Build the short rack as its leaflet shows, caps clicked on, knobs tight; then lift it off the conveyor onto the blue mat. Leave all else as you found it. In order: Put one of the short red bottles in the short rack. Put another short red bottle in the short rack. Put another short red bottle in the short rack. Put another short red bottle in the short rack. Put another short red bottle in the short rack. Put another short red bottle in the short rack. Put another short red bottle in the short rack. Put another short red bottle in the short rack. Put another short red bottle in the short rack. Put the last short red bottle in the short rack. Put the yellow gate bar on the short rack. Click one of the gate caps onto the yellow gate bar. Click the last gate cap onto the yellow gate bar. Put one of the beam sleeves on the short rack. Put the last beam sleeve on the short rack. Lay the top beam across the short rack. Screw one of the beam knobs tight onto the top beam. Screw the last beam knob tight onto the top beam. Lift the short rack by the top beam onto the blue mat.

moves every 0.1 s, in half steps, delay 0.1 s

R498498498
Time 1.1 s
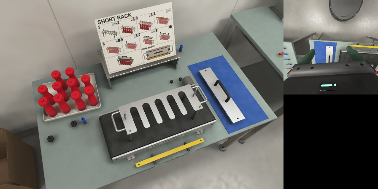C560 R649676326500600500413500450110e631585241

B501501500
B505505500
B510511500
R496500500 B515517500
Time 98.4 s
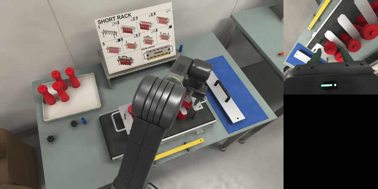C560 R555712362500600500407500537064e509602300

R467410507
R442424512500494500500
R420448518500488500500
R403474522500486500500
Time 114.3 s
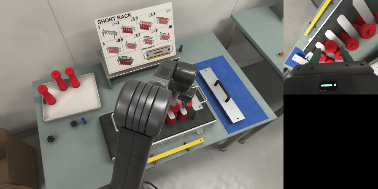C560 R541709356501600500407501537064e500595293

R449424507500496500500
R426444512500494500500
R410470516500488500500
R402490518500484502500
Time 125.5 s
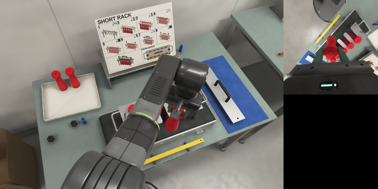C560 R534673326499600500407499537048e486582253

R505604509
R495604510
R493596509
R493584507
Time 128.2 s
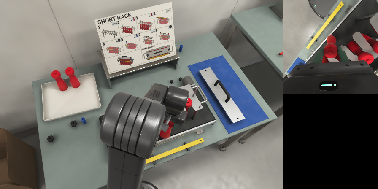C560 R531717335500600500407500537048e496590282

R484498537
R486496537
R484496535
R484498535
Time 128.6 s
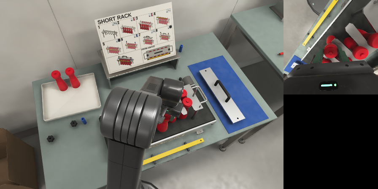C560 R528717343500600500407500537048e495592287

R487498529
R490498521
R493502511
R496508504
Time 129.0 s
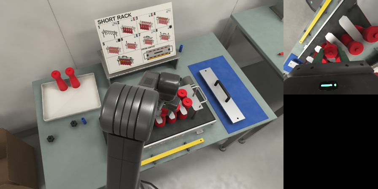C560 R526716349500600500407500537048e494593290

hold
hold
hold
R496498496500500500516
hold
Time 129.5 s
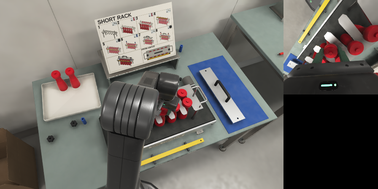C560 R526718350500600500407500537048e494594292

hold
hold
hold
hold
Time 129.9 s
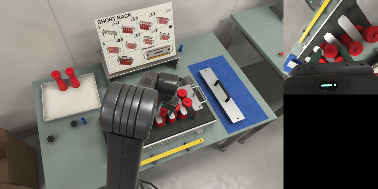C560 R525717349500600500407500537064e494594291

R500500498
hold
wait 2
R500488498
R500474500
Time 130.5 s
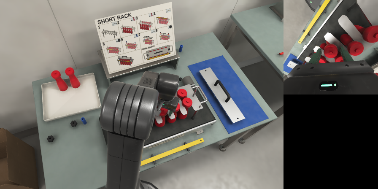C560 R525718349500600500407500537064e494594291

R500454500
R500438500
R496420502
R489410505
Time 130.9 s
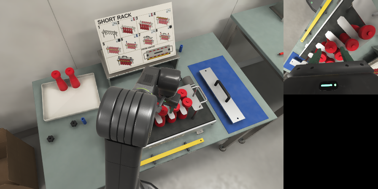C560 R526709350500600500407500537064e493591286

R470412515
R451428527500498500500
R431460539500488500500
R419488546500480500500
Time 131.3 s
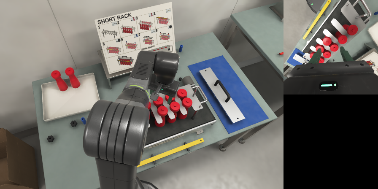C560 R520690353501600500407500537064e489588278

R410506549500480500500
R409512547500482502500
R409516547500484502500
R409516547500484500500
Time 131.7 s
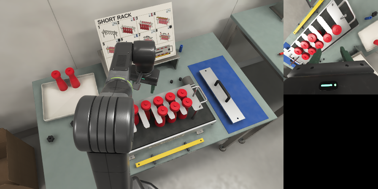C560 R501690364501600500403501523064e483589283

R408518548500484500500
R412518549502486502500
R412518549502486502500
R412516547502484500500
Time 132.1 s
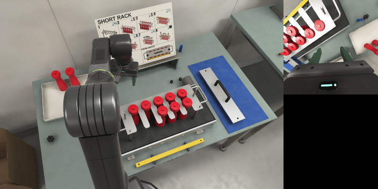C560 R481694375501600500401501512064e476594292

R415518545500484500500
R417520543500484502500
R417520545502486502500
R414516547502486500500
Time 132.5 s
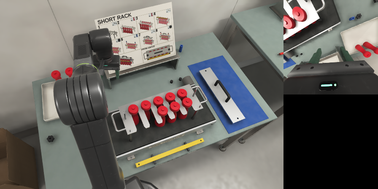C560 R462699385501600499400501500064e467600302

R412516549500484500500
R410516549500484502500
R412514551502484502500
R414510549502486500500
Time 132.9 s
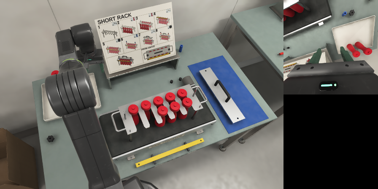C560 R442703396500600499401500488064e457610311

R412512547500486500500
R411516545500484500500
R415522543502480502500
R421526542502478502500
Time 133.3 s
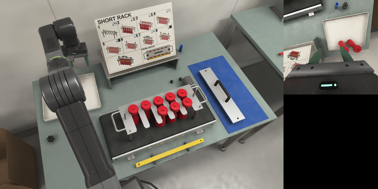C560 R423706407501600499403501477064e446623320

R433538539502484500500
R442552536500492500500
R453562529
R463568524
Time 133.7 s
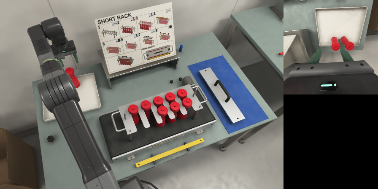C560 R407715416501600499406500465064e436642329

R478562516
R491554507
R496542504
R496536502
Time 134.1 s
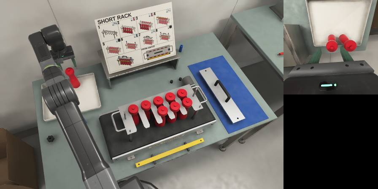C560 R401728420501600499406500465064e432656333

R498530500
R500528496
R500522496
R498514496
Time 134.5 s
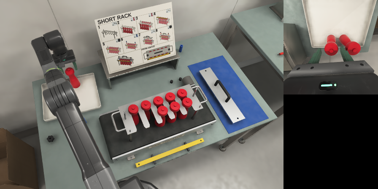C560 R401736420500600499406500465064e431660334

R500506498502498500500
hold
hold
hold
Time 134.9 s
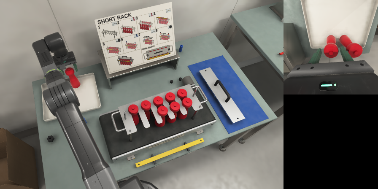C560 R401738420500600500407500464064e431660334

hold
hold
R502498496
hold
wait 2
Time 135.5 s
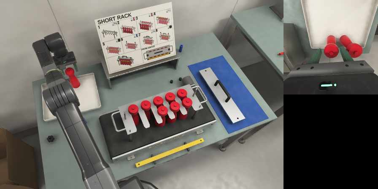C560 R401738420500600500407500464064e431660334

R502498498500500500460
R502498498500500500460
R500498498500500500460
R500498498500500500460
R500498496500500500490
R502498496500500500490
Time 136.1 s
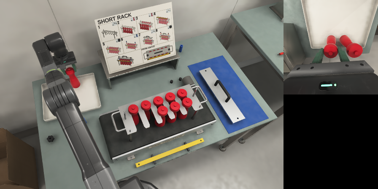C560 R401738420500600500407500464048e431660334

R500498498500500500490
hold
hold
hold
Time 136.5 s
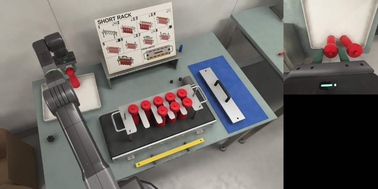C560 R401738420501600500407500464048e431660334

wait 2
R500486496
R500472496
R503452494
R505438490
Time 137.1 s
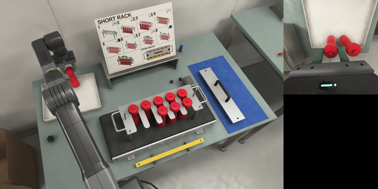C560 R401735419501600500407500464048e431659333

R507418477
R510408463
R513402455
R517404456
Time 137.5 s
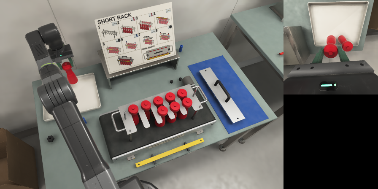C560 R402719415500600500407500464048e433645329

R521404456
R521404454
R519404452
R519406452
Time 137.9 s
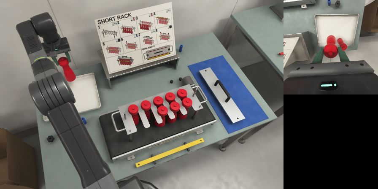C560 R406698406500600500407500464048e438626319

R527410451
R538416448
R548422445
R555430439500502500500
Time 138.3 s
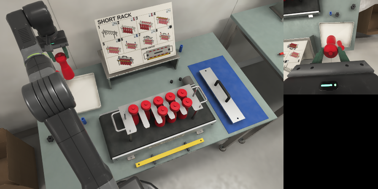C560 R412679395500600500407500464048e444612308

R563440436500508500500
R571448437498514500500
R579462440498520500500
R583474440500522500500
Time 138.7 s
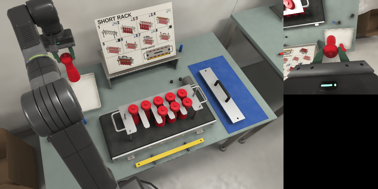C560 R426665382500600500405500470048e455598294

R585486439500522500500
R585496439498520500500
R585500441498518498500
R587500443500518498500
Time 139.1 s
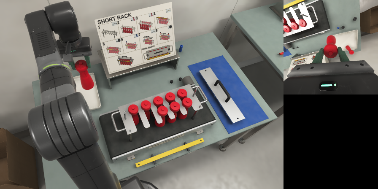C560 R444662369499600500401499486048e466590280

R587498441500518500500
R587496441500516500500
R585496441500516498500
R583496440500518498500
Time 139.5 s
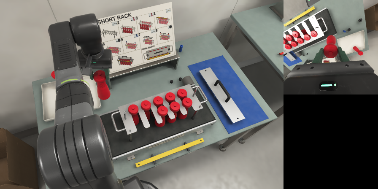C560 R464662357499600500400499499048e475585267

R585500439500518500500
R589504439498516500500
R587500437498516498500
R585496437500518498500
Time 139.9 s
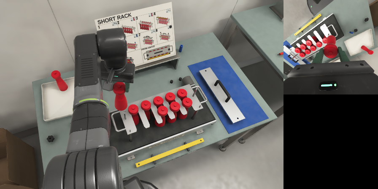C560 R483663344499600500401499512048e481582254

R585496437500518498500
R585502439498518498500
R585508443498520500500
R582516448500522500500
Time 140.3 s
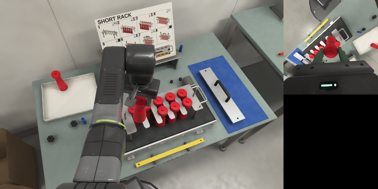C560 R502663331500600500403500525048e482582243

R573540460500516498500
R560564470498508498500
R536584482
R515596492
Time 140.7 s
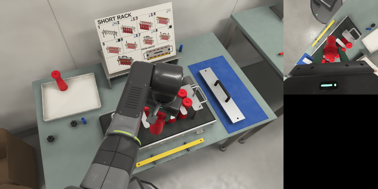C560 R518671322499600500407499537048e482582242

R502602504500500498500
R497602510
R499594508
R500582504
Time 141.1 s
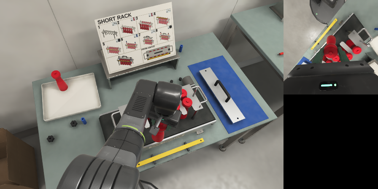C560 R520693322500600499407500537048e485582254

R498568504
R496556504
R496544502
R498536500
